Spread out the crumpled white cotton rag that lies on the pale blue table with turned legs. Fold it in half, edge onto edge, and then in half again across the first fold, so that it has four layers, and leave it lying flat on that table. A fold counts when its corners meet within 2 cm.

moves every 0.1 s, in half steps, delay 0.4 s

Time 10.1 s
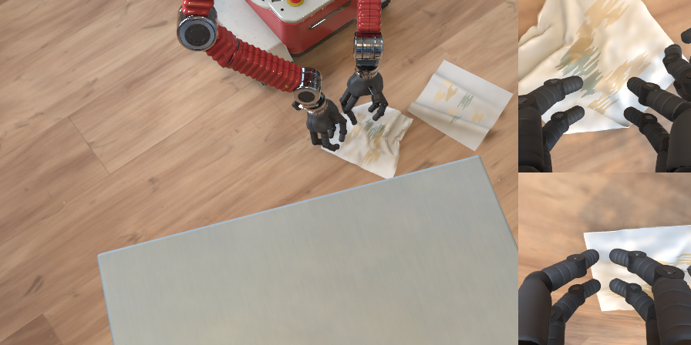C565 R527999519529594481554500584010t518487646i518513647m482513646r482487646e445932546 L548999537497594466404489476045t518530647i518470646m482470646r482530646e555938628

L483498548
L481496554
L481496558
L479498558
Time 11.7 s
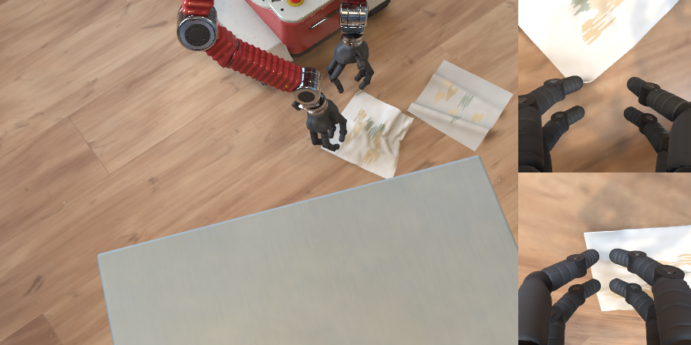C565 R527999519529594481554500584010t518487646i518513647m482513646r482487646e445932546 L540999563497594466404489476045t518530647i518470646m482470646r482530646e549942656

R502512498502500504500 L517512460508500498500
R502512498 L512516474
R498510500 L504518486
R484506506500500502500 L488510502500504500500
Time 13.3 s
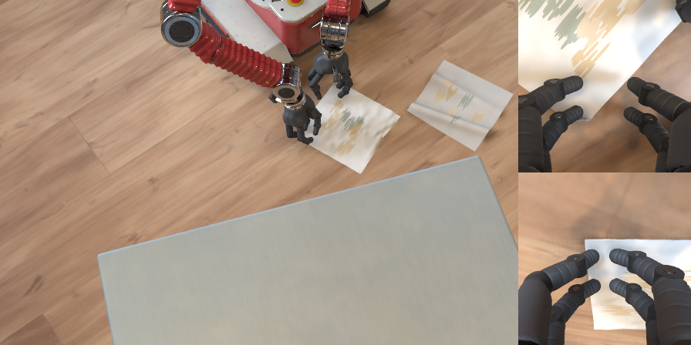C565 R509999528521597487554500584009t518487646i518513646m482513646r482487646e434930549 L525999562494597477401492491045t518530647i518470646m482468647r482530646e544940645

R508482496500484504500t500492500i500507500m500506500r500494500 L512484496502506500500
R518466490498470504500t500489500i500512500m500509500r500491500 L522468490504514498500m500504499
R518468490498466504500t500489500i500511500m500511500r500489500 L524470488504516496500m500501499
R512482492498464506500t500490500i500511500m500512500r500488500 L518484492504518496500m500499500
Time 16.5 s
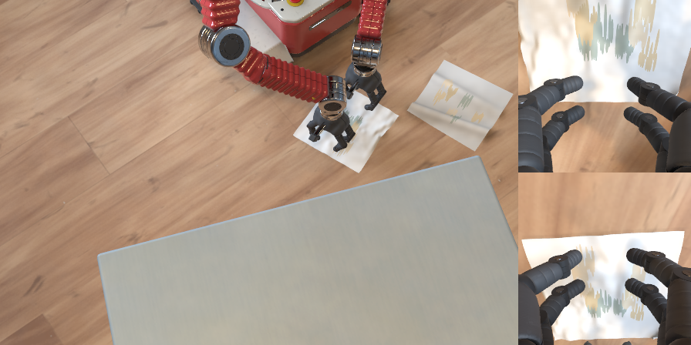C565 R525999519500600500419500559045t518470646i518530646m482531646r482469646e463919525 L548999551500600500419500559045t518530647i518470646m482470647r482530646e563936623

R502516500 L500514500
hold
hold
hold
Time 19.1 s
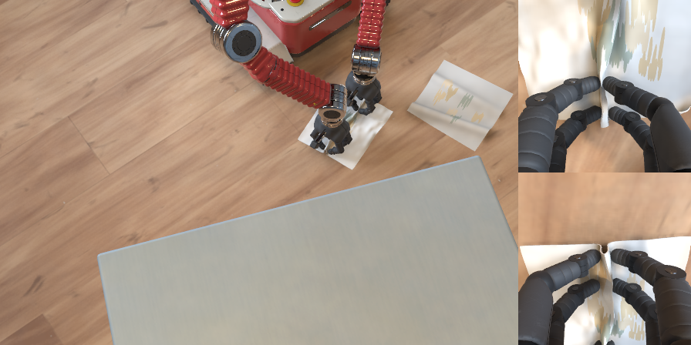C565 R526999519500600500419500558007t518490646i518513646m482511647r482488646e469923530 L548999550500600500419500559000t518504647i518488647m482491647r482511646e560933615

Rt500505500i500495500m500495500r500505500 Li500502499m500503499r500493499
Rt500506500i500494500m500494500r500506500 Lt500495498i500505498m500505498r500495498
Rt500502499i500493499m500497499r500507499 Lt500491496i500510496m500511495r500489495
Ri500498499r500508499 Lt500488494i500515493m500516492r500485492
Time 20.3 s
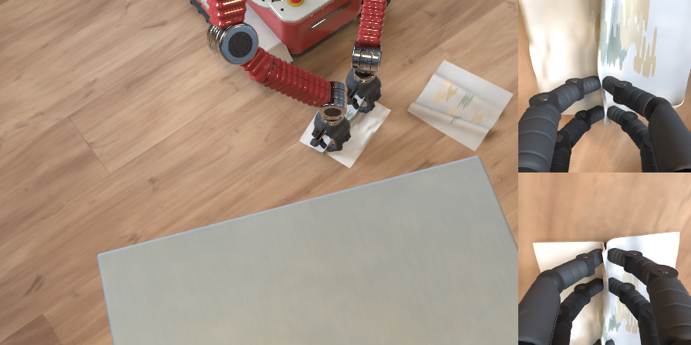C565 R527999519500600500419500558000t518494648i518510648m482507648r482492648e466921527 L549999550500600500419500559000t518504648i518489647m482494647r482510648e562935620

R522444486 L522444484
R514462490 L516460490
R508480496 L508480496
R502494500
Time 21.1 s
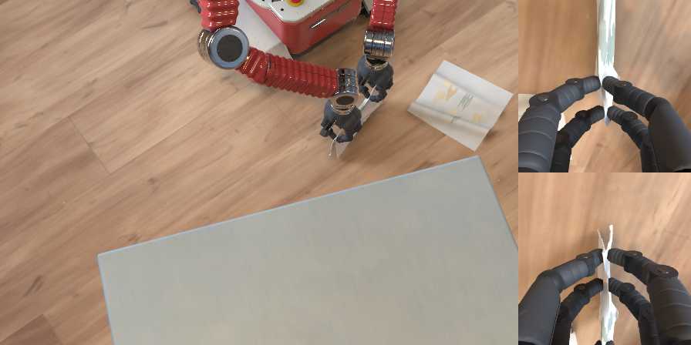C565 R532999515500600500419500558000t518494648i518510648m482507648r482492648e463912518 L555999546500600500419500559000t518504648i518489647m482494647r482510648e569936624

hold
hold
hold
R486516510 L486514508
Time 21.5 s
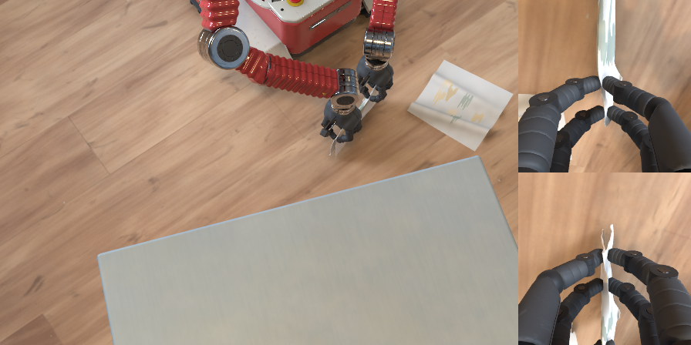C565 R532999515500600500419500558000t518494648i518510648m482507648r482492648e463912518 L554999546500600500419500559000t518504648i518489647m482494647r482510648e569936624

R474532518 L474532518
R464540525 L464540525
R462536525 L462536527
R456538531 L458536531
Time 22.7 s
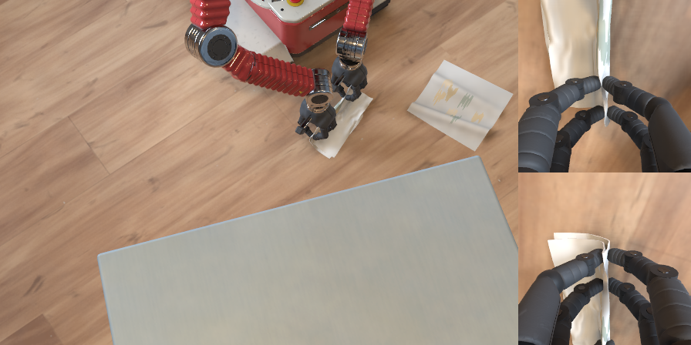C565 R515999527500600500419500558000t518494648i518510648m482507648r482492648e454920526 L537999558500600500419500559000t518504648i518489647m482494647r482510648e557938628

R496502502
hold
hold
hold
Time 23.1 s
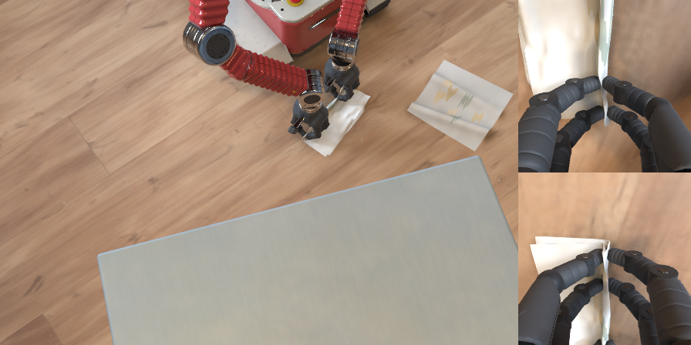C565 R511999530500600500419500558000t518494648i518510648m482507648r482492648e453922529 L534999561500600500419500559000t518504648i518489647m482494647r482510648e555938628

hold
hold
hold
hold
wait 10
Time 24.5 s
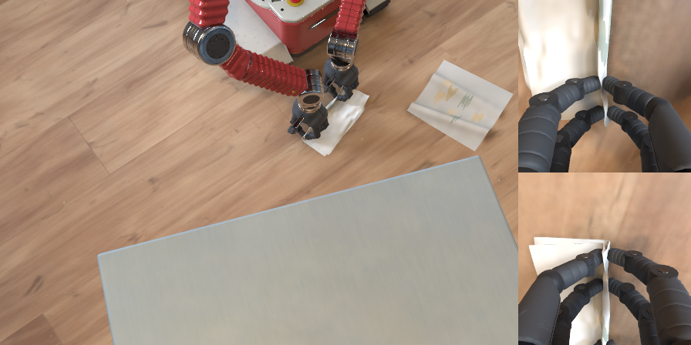C565 R511999529500600500419500558000t518494648i518510648m482507648r482492648e453922528 L534999561500600500419500559000t518504648i518489647m482494647r482510648e555938628

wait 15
R498496502t500509496i500487494m500486494r500513494 L498496502t500492496i500512495m500511494r500488494
R494496504t500493499i500502498m500503498r500496498 L496494504t500508499i500497498m500495498r500503498
R492494506t500476499i500520499m500523499r500478499 L494494504t500521500i500481500m500476500r500520500
R492488506t500470499i500526499m500529499r500472499 L492488506t500526500i500474500m500470500r500526500
R494464510i500524500m500527500r500475500 L496460510t500525499m500474500r500523500e514510530
R498444512500504500500m500514499r500487499 L504436514t500514499e525514546
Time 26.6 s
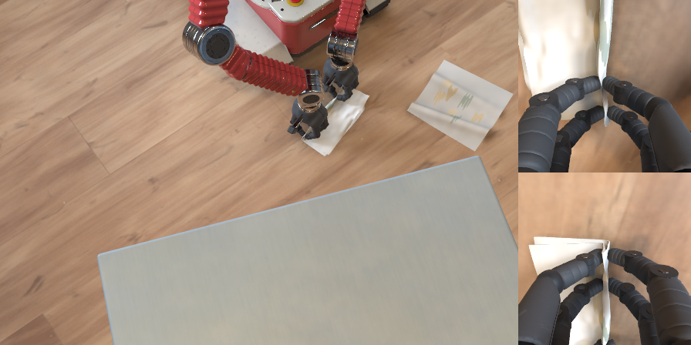C565 R510999530500600500419500558003t518492647i518510646m482508647r482491647e453921529 L533999562500600500419500559003t518508647i518489646m482493646r482511646e554938629

R504452510500516498500i500505500r500495500 L514440516e525512544
R506474510500528498500 L526458516m500498500e525508536
R506488510500536498500 L538468517e528506532
R510490508500538496500 L546468519e533504534
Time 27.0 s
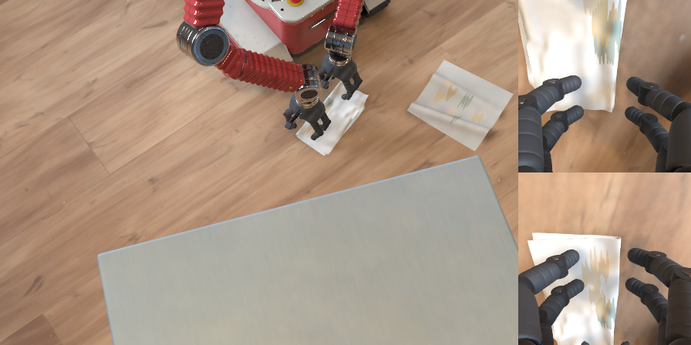C565 R510999532500600500419500559055t518464647i518535647m482535647r482465647e448919526 L533999563500600500419500559054t518535646i518465647m482465646r482535647e557940635

R510494508502536496500 L548470519e534502531
R512494510502538496500 L550470521
R512494510500538498500 L548470521
R512496512500538498500 L546470519
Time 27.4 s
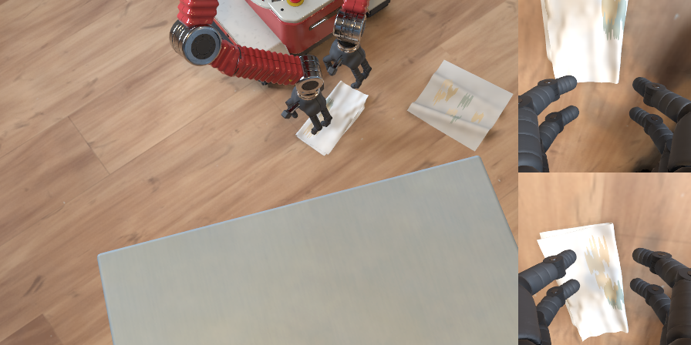C565 R511999534502600500436502577057t518464647i518537647m482536646r482463647e445919528 L540999567500600500419500559057t518536647i518463647m482463646r482537646e563941642

R514496512500538496500 L546470519
R514496512500538496500 L544470521
R512496512500538496500 L540472519
R510498512500538496500 L536476517
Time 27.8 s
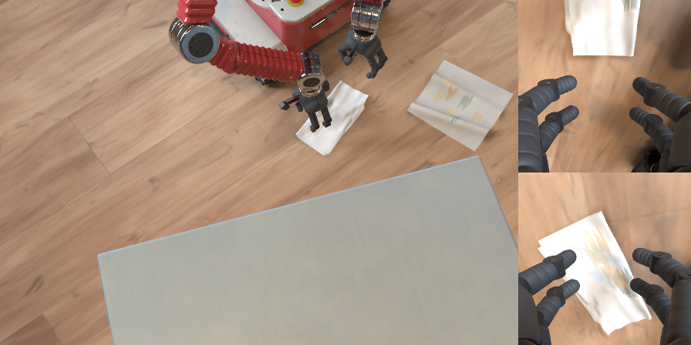C565 R514999536504600500460502592057t518464647i518537647m482536646r482463647e445922531 L551999571500600500419500559057t518536647i518463647m482463646r482537646e571942649

R510498512500538496500 L532478518
R512498512500538496500 L530478518e526494520
R512498512500538496500 L530478518e526494520
R510498510500538498500 L530478518e522494520
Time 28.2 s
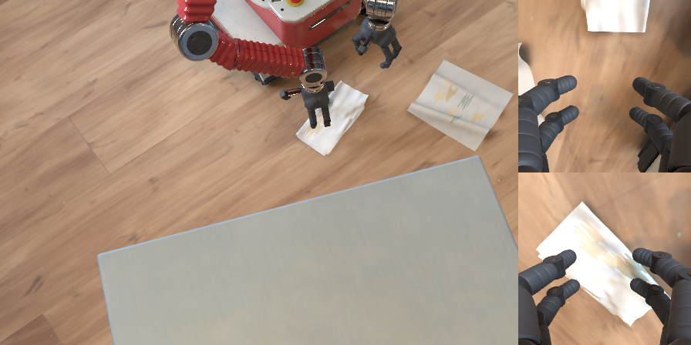C565 R517999538507600498488502599057t518464647i518537647m482536646r482463647e444925535 L560999575500600500419500559057t518536647i518463647m482463646r482537646e576941655

R510500512500536498500 L528480518e520494520
R512500512500536496500 L528480518
R510500514500538496500 L528480518
R510498512500538496500 L530478518
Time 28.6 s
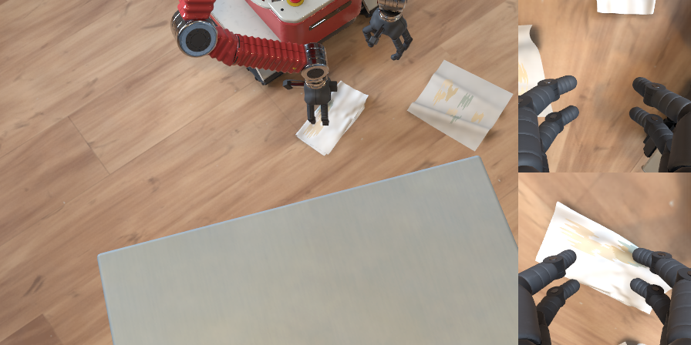C565 R520999541508600496521502598057t518464647i518537647m482536646r482463647e444928540 L567999580500600500419500559057t518536647i518463647m482463646r482537646e582940659

R512498514500538496500 L530478518
R510500512500536496500 L528480516
R506498506500520498500 L516486510
R502498502500506500500 L506494504
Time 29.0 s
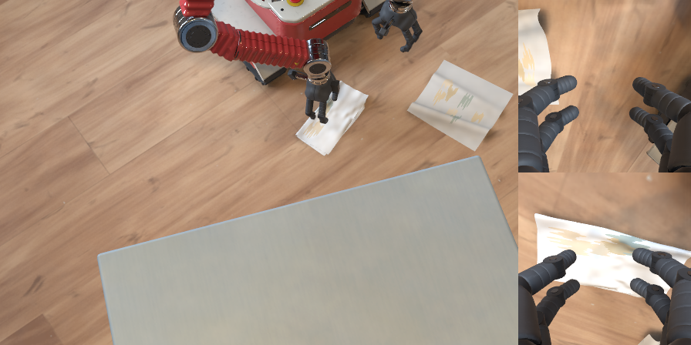C565 R522999543510599494544501590057t518464647i518537647m482536646r482463647e444931546 L573999583500600500419500559057t518536647i518463647m482463646r482537646e586938663

hold
R500498500500500500500
R504498502 L500496500
R530510504496504494500
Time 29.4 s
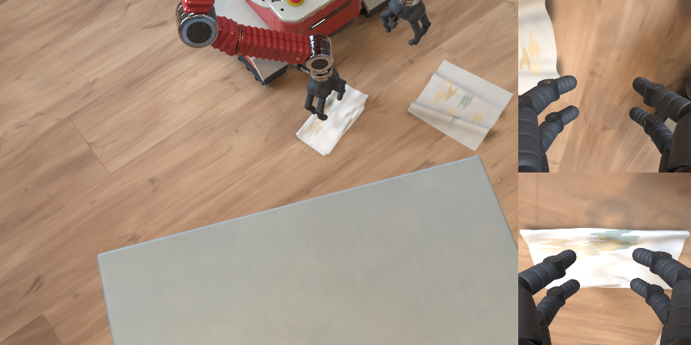C565 R524999544510599493558500581057t518464647i518537647m482536646r482463647e444933550 L577999585500600500419500559057t518536647i518463647m482463646r482537646e588937666

R556522505490506488500
R562528507490506486500
R554528507492506488500
R532526504494504492500
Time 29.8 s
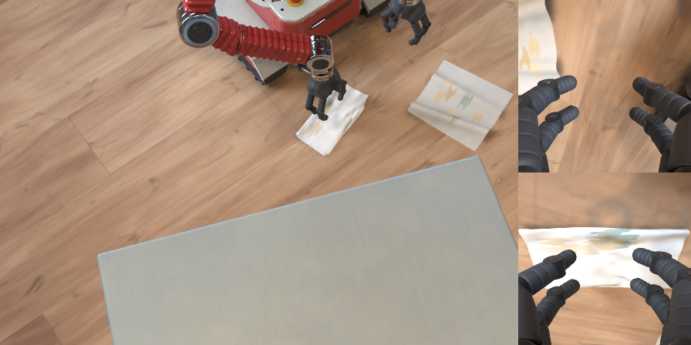C565 R526999545511599492559500580057t518464647i518537647m482536646r482463647e447934551 L577999585500600500419500559057t518536647i518463647m482463646r482537646e588937666

R514526502
R502514500
R502502500
R500498498500504500500
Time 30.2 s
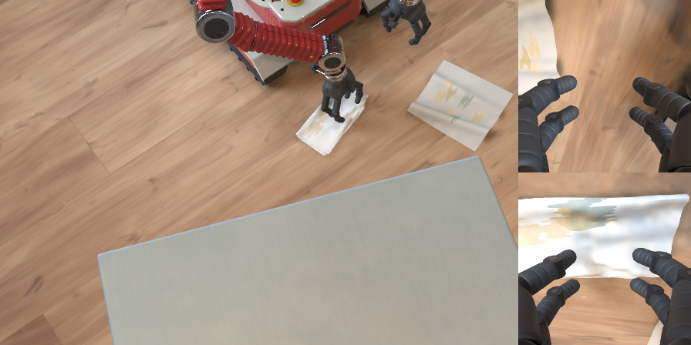C565 R538999546519597485563500578057t518464647i518537647m482536646r482463647e456937556 L577999585500600500419500559057t518536647i518463647m482463646r482537646e588937666

R500498494500510500500
R500496492500512500500
R500496490500510500500
R500498494500506500500
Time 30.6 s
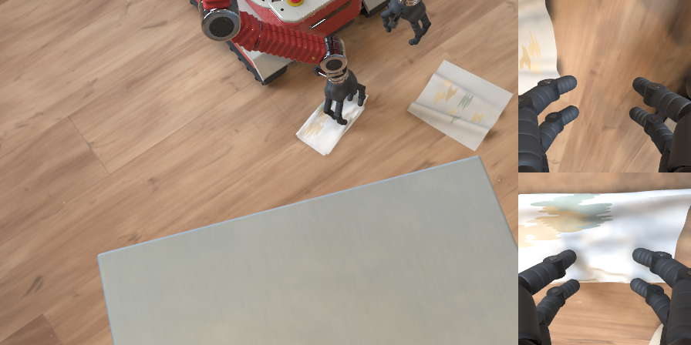C565 R538999545519597485564500577057t518464647i518537647m482536646r482463647e458938557 L577999585500600500419500559057t518536647i518463647m482463646r482537646e589937666

R498494498
R492472500
R480454500502500502500
R462464503506496508500
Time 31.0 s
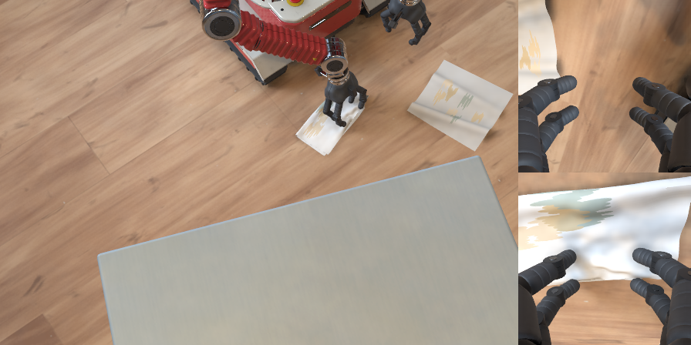C565 R538999544518597484569500573057t518464647i518537647m482536646r482463647e458938558 L577999585500600500419500559057t518536647i518463647m482463646r482537646e588937666

R444482505508494512500e462486475
R440492507510494512500
R450494505508494508500
R472496502506496506500
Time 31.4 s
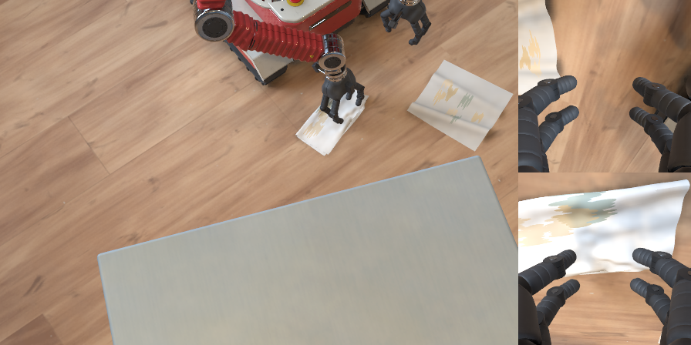C565 R533999544515598486568500573057t518464647i518537647m482536646r482463647e452937556 L577999585500600500419500559057t518536647i518463647m482463646r482537646e589937666

R490498500
R500498500500500500500
hold
hold
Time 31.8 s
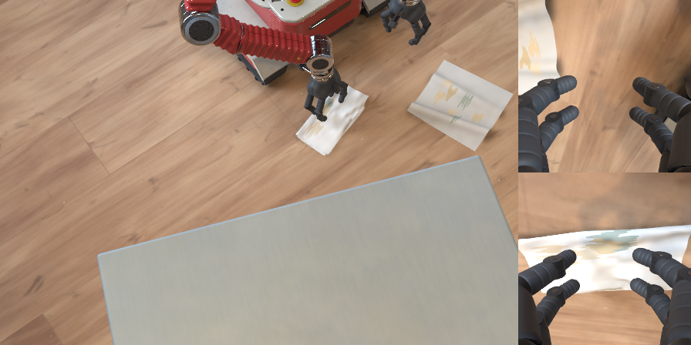C565 R523999545509599492565500576057t518464647i518537647m482536646r482463647e445934552 L577999585500600500419500559057t518536647i518463647m482463646r482537646e588937666

R500516498500494500500
R498534496500488500500
R496534498500488502500
R498522498500490502500
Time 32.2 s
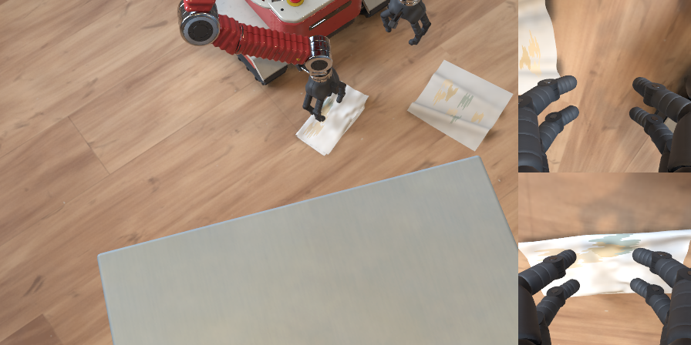C565 R523999545509599492565500576057t518464647i518537647m482536646r482463647e445934552 L577999585500600500419500559057t518536647i518463647m482463646r482537646e588937666

R500510498
hold
hold
Rt500502500i500498500m500498500r500502500
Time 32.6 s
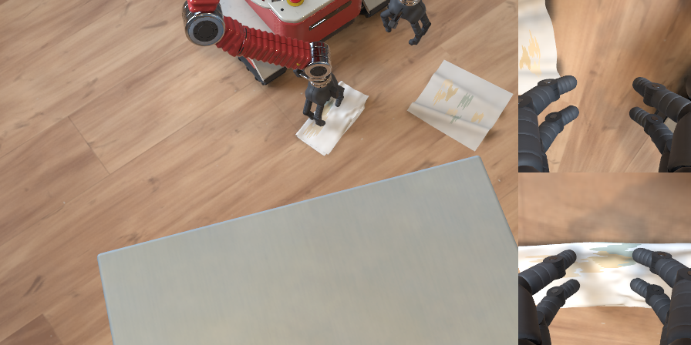C565 R522999545509599493559500581057t518464647i518537647m482536646r482463647e449935552 L577999585500600500419500559057t518536647i518463647m482463646r482537646e588937666

Rt500505500i500495500m500495500r500505500
R500498500
Rt500505500i500495500m500495500r500505500
Rt500505500i500495500m500495500r500505500
Rt500505500i500495500m500495500r500506500
Rt500505500i500495500m500495500r500506500
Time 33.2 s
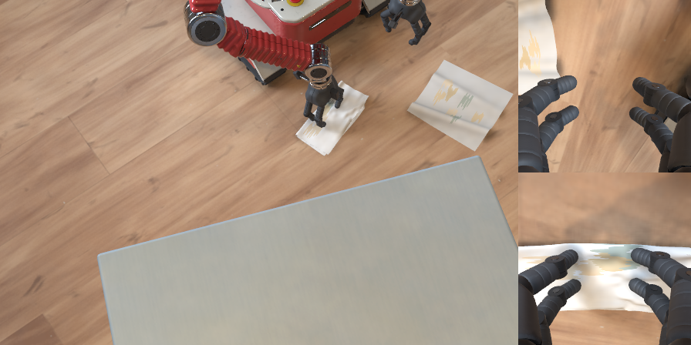C565 R522999545509599493558500581050t518468647i518533647m482533646r482467647e449935552 L577999585500600500419500559057t518536647i518463647m482463646r482537646e588937666

Rt500505500i500495500m500495500r500506500
Rt500505500i500495500m500495500r500506500
Rt500505500i500495500m500495500r500506500
Rt500505500i500495500m500495500r500506500
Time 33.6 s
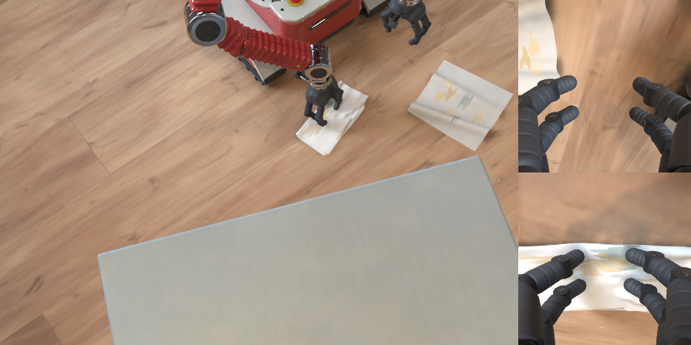C565 R522999545509599493558500581039t518473647i518528647m482528646r482473647e449935552 L577999585500600500419500559057t518536647i518463647m482463646r482537646e588937666

Rt500505500i500495500m500495500r500506500
Rt500505500i500495500m500495500r500506500
Rt500505500i500494500m500495500r500506500
Rt500505500i500494500m500495500r500506500
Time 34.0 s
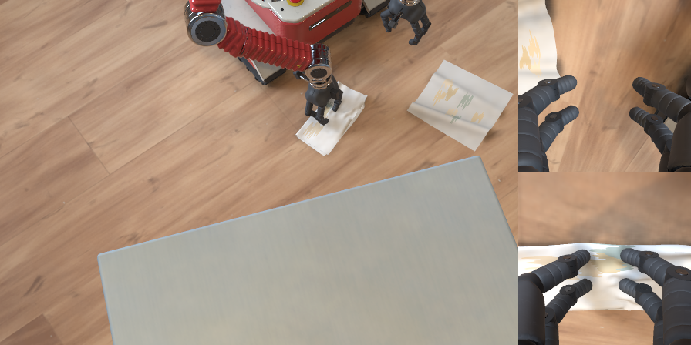C565 R522999545509599493558500581027t518480647i518523647m482522646r482479647e449935552 L577999585500600500419500559057t518536647i518463647m482463646r482537646e588937666

Rt500505500i500494500m500495500r500506500
Rt500505500i500494500m500495500r500506500
Rt500505500i500494500m500495500r500506500
Rt500505500i500494499m500495500r500506499
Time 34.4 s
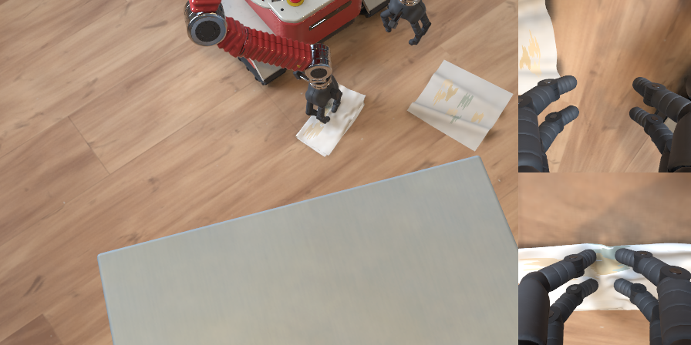C565 R522999545509599493558500581015t518486647i518517647m482516646r482486647e449935552 L577999585500600500419500559057t518536647i518463647m482463646r482537646e588937666

Rt500505500i500494499m500495500r500506499
Rt500505500i500494500m500495500r500506500
Rt500505500m500495500r500505500
Rt500506499i500493499m500494499
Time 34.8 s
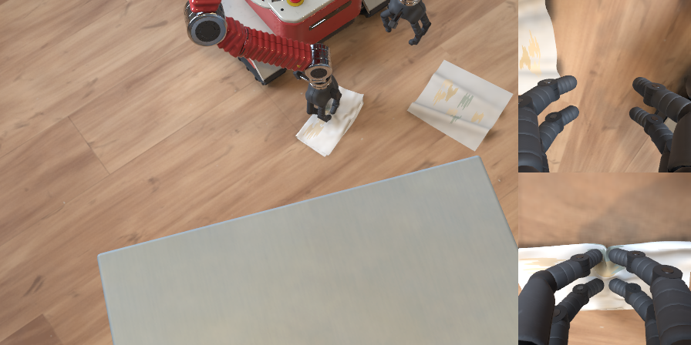C565 R522999545509599493558500581001t518493647i518510647m482510647r482494647e449935552 L577999585500600500419500559057t518536647i518463647m482463646r482537646e588937666

Rt500498499i500498498m500500499r500496499
Rt500493498i500502498m500504499r500492499
Rt500489497i500506497m500508499r500490499
Rt500487498i500511498m500510499r500488499
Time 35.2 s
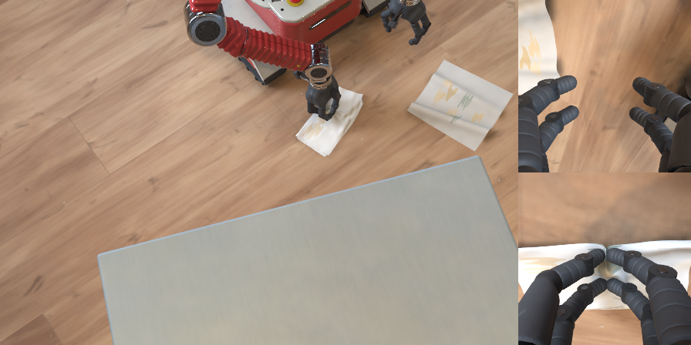C565 R522999545509599493558500581000t518494648i518510648m482508648r482496648e449935552 L577999585500600500419500559057t518536647i518463647m482463646r482537646e588937666

Rt500489500i500512500m500512500r500488500
Rt500490501i500512501m500512500r500488500
Rt500491501i500512501m500512500r500488500
Rt500490501i500512501m500512500r500488500
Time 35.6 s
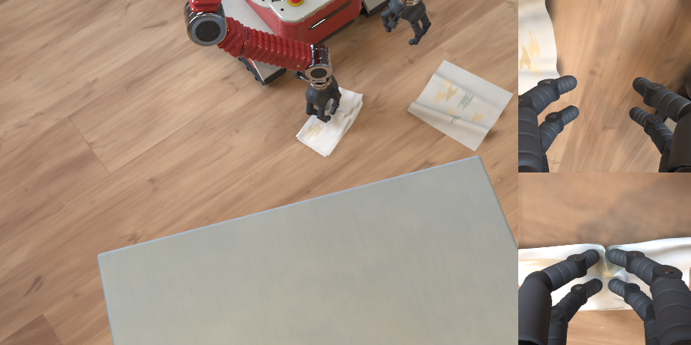C565 R522999545509599493558500581015t518483645i518514645m482514646r482486647e449935552 L577999585500600500419500559057t518536647i518463647m482463646r482537646e588937666

Rt500489500i500512500m500512500r500488500
Ri500509500m500509500r500490500
Rt500495500r500494500
hold
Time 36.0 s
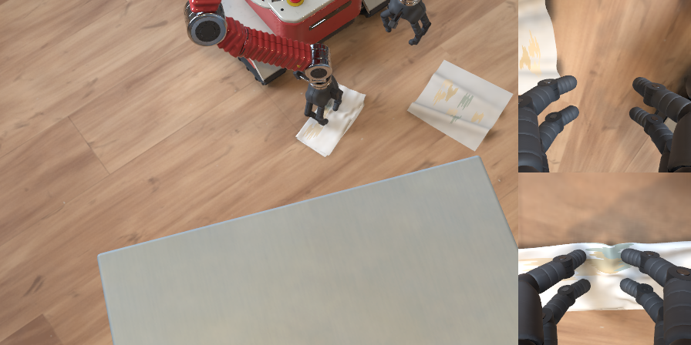C565 R522999545509599493558500581041t518471647i518528646m482528646r482472647e449935552 L577999585500600500419500559057t518536647i518463647m482463646r482537646e589937666

hold
hold
R500490500
R500484500502500500500
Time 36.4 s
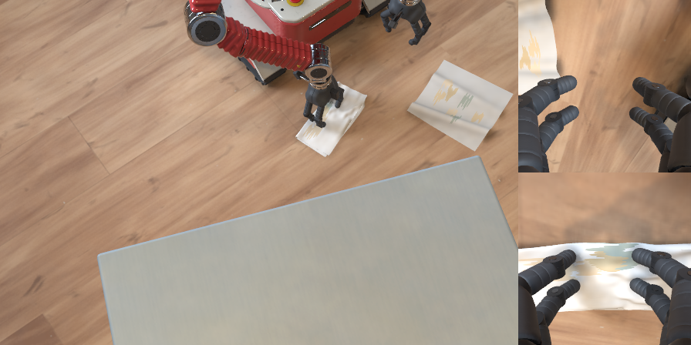C565 R522999545509599493558500581058t518463647i518537646m482537646r482463647e449935552 L577999585500600500419500559057t518536647i518463647m482463646r482537646e589937666

R500486498506498508500
R500494494510496514500
R502504496508496510500
R500512498502498504500
R500512502
